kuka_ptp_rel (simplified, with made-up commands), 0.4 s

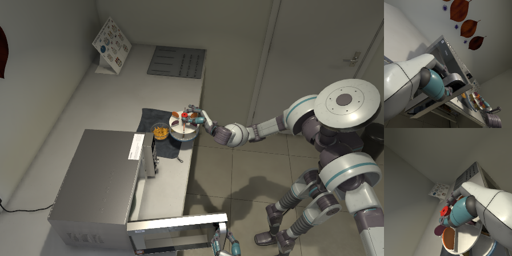R joints 27 31 -12 130 -43 -96 138, 633 -442 215, 94 -33 -13, -33 -94 0, 73, tips 31 37 155, 33 88 155, 6 172 141. L joints 60 82 -60 113 1 27 163, 607 264 222, -6 -99 -8, -100 6 1, 0, tips 21 -45 151, 34 -69 153, 9 -62 148. Torso joints 539. Base. Camera 858 754 1439, -15 -66 -73, -98 20 2

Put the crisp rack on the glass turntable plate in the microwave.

R: PTP_REL {A1 2.89, A2 -3.75, A3 -7.80, A4 1.41, A5 -0.65, A6 1.69, A7 -1.79}
R: GRIP(58.1)
L: PTP_REL {A1 -0.05, A2 -0.05, A3 -0.05, A4 -0.04, A5 -0.02, A6 -0.01, A7 -0.01}
L: GRIP(0.0)
